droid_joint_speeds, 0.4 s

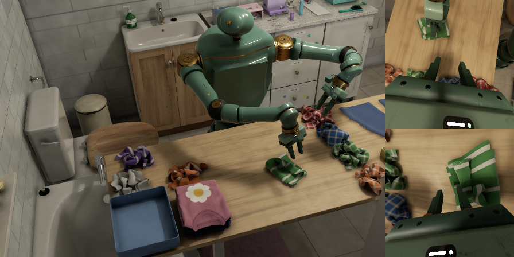R joints 88 -4 -74 61 97 -98 78, 591 97 72, 16 22 -96, 26 -95 -17, 34. L joints 86 66 -58 106 142 -98 -21, 495 249 200, 7 -57 -82, -100 0 -9, 45. Torso joints 236. Base. Camera 1736 -585 1243, -77 16 -62, 26 96 -7

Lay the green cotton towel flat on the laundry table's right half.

[-0.03, 0.11, 0.11, -0.13, -0.17, 0.24, -0.17, 0.69, 0.00, 0.00, 0.00, 0.00, 0.00, 0.00, 0.00, 0.59, 0.000, 0.000, 0.000, 0.000]
